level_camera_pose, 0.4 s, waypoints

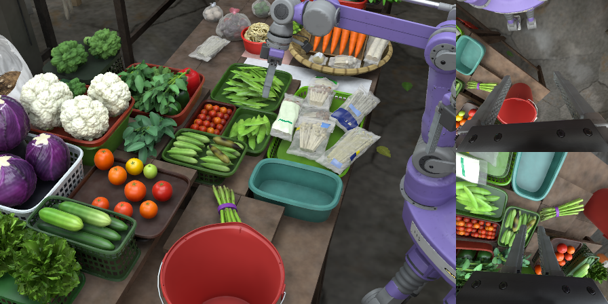R 92 869 1225, -21 96 -20, -7 -22 -97, 20. L 401 678 717, 0 100 0, 41 1 -91, 80. Camera 1179, -1 67 74, 100 2 0
R523717556479596480493478403020 L600669429500600500541501409080

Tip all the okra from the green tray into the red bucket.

R512738566471593477480471406020 L612669421500600500541500409080
